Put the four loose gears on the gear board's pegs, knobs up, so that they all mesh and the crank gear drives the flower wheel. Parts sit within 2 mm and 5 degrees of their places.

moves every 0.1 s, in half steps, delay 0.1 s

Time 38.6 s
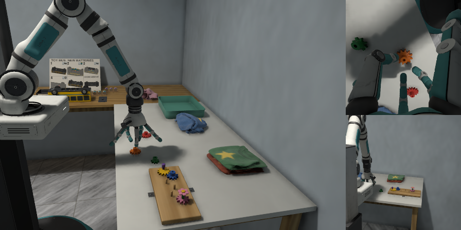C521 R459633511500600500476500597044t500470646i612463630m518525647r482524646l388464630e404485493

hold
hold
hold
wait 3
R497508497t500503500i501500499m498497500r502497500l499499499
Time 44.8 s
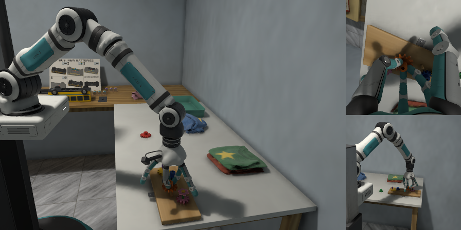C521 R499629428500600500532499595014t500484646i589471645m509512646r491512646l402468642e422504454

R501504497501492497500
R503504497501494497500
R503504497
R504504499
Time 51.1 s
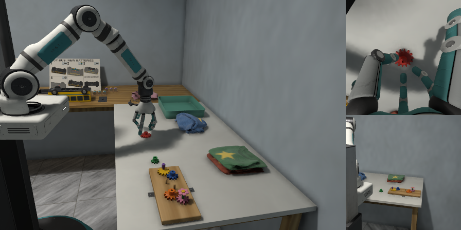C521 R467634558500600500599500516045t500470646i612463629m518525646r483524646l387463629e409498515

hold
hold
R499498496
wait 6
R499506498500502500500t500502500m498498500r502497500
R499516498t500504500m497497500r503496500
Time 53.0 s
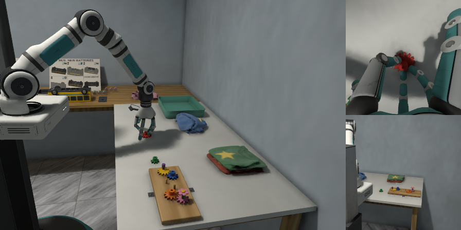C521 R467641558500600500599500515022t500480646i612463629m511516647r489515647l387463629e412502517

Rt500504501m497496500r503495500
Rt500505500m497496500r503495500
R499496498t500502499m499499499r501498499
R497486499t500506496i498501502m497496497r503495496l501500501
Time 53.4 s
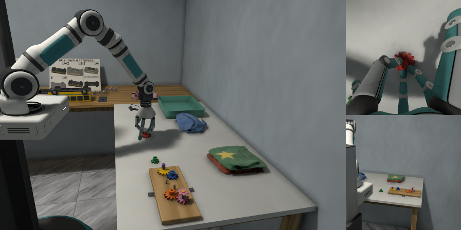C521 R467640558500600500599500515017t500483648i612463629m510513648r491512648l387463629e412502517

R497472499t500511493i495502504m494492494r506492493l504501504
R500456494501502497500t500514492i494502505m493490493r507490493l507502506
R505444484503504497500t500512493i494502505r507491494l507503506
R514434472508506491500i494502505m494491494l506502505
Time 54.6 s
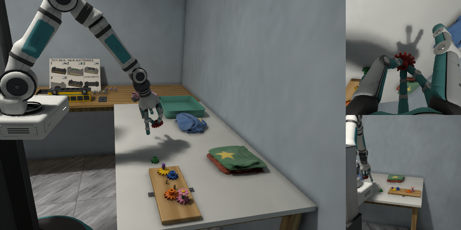C521 R485613527537592514593465487014t500484646i592470644m509513646r492511646l405469643e397481492

R539500398501524496500l503501502
R536500395499522498500
R532496394498522501500l501500500
R527496392498524501500
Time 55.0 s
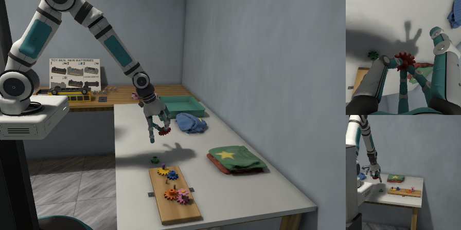C521 R493613504540591508589464471014t500484646i589471645m509512646r492511646l408470644e399481485

R522496389499524498500
R519498388500522500500r505492495l502500500
R517500389499522504500
R511504391498522513500l503501501
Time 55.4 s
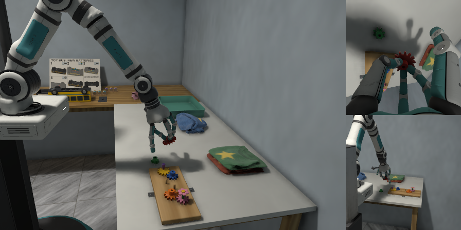C521 R497613480539592501583465456014t500484646i589471645m509512646r492511646l410470644e402482477

R504506393499522522500
R501512403500520530500
R498516414500518532500
R498522427502516531500
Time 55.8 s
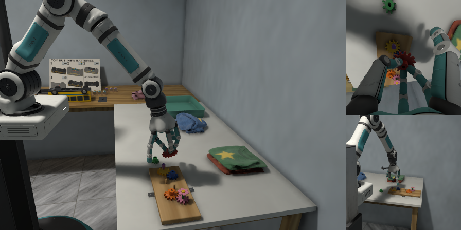C521 R497616458520598497581482444014t500484646i589471645m509512646r492511646l411471645e409487469

R498526437503514528500
R498532450502510525500
R497534461502508518500
R497534478501506510500
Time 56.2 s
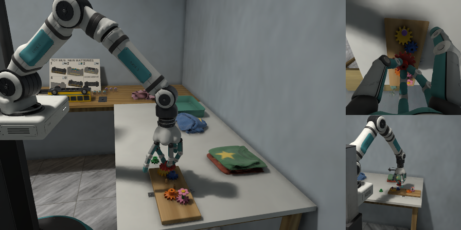C521 R496623447501600499578499437014t500484646i589471645m509512646r492511646l411471645e418496463

R497530492
R497520499
R497510499
hold
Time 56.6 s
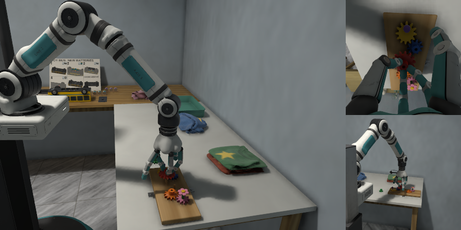C521 R496628445500600499577500436014t500484646i589471645m509512646r492511646l411471645e421499462

hold
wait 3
R499500503
hold
hold
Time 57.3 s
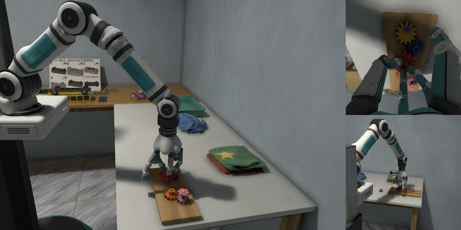C521 R496629446500600499577500436014t500484646i589471645m509512646r492511646l411471645e421499462

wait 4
R499498496502498499500
R498498494502496499500
R497500492504494499500
R497500492504494499500
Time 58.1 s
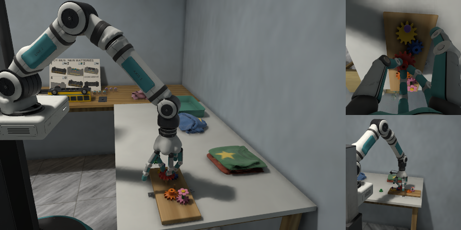C521 R496629445500600500578500438014t500484646i589471645m509512646r492511646l411471645e421499461

R497502492502496499500
R497504497502498499500
R496508501
R496508501
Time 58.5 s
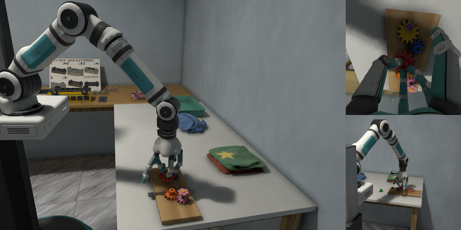C521 R496630444501600502580501440014t500484646i589471645m509512646r492511646l411471645e421500461

R498508501
R497508499
R497508499
R498508501
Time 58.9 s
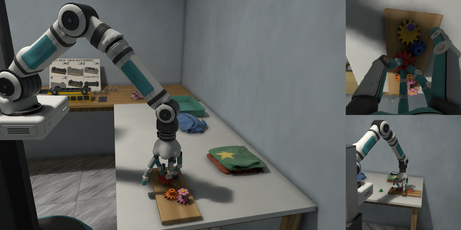C521 R496632444501600502580501440014t500484646i589471645m509512646r492511646l411471645e422501460

R498510501
R498510501
R497508499
R497508499
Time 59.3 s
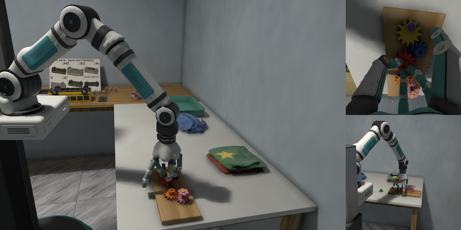C521 R496634444501600502580501440014t500484646i589471645m509512646r492511646l411471645e423502460

R497508499
R498506501
hold
hold
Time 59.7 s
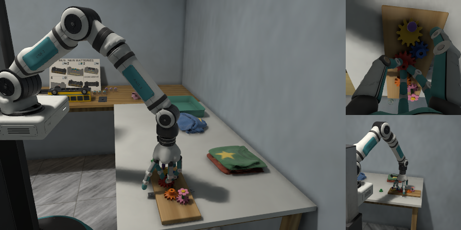C521 R496636444501600502580501440014t500484646i589471645m509512646r492511646l411471645e423503460

Rm495489494
hold
hold
R497500499t500506497m497494497r502496498
Rt500501500m499500500r500499500
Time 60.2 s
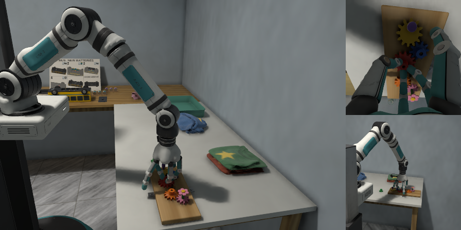C521 R496636444501600502580501440014t500484646i589471645m510512646r493511646l411471645e423503460

Rt500499500m500501500r499500500
Rr499501500
R497498499t500499499m501500499
Ri502499499m501501500r499501500l498500499
R500496500t500495500i504499498m503504500r496505500l496499498
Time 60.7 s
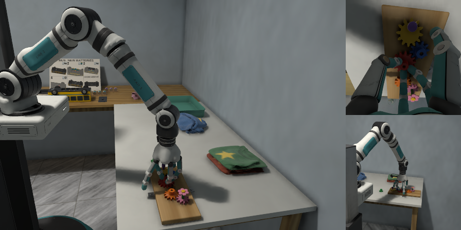C521 R496636444501600502580501440018t500482646i589471645m511514646r492513646l411471645e423503460

R500492500t500491501i514496493m505508500r493509500l488496493
R498484501t500489501i514495492m506509500r492511500l487496492
R498474501i516495489l484495489
R497460510499498498500i511496491l488496491
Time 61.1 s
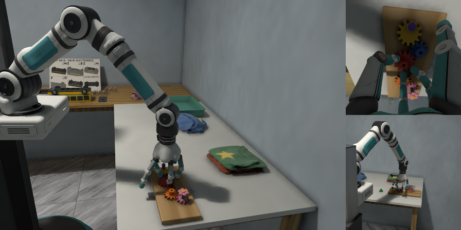C521 R496633444501600502580501440040t500471647i604466637m516522646r484522646l397467637e422501460

R495454523499496496500i508497493l491497493
R489458544497494491500i505498496l495498496
R486466564495490485500
R480476583497486484500l498499499
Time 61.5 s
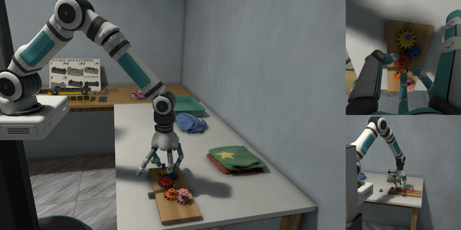C521 R494625453508600500583494444044t500470647i613463629m517524646r483524646l388464630e415493466

R476484591498484488500
R473494589499486496500
R474504587499486504500
R474512587499486511500
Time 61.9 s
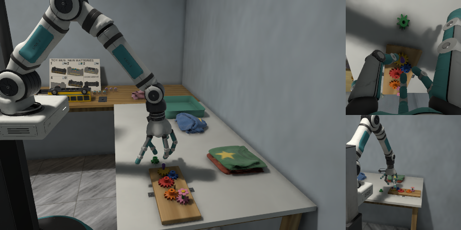C521 R490623471512599499587489452044t500470647i613463629m517524646r483524646l387463629e411488473

R473516583501486515500
R475522570501488515500
R476530553500490513500
R485530530
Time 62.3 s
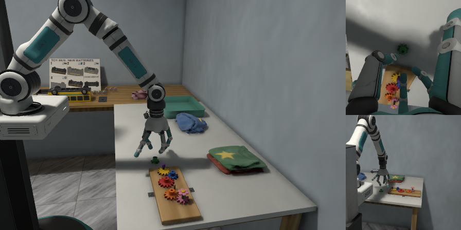C521 R485628488502600499592498461044t500470647i613463629m517524646r483524646l387463629e413490481

R493526511
R496518501
R497510499
hold
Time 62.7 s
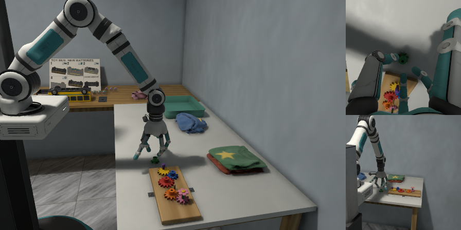C521 R483633491500600499593500463044t500470647i613463629m517524646r483524646l387463629e417494483

hold
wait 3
R499498496
hold
hold
